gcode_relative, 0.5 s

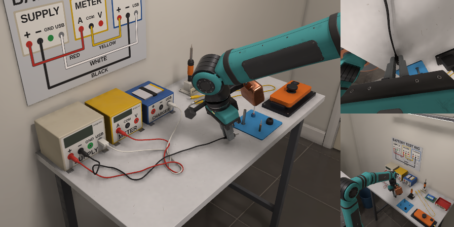R 540 -104 31, -22 -27 -94, 78 -63 0, 10. Camera 320 771 658, 36 -77 -53, -90 -43 1

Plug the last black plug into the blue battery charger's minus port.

G91 G1 X53.4 Y-1.5 Z13.0 A-0.1 B-0.1 C37.3 S0.0
